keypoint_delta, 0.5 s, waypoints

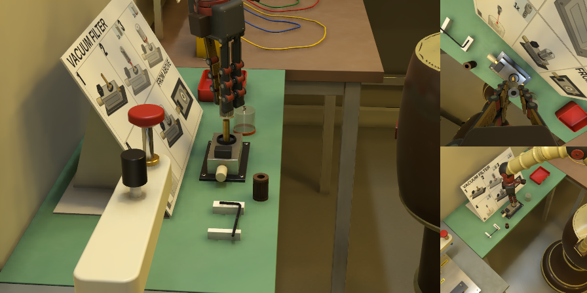R 4 491 1199, 9 99 7, -63 1 77, 24. Camera 616, 0 44 90, 100 1 0

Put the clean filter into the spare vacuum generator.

R500506502497500504503500496
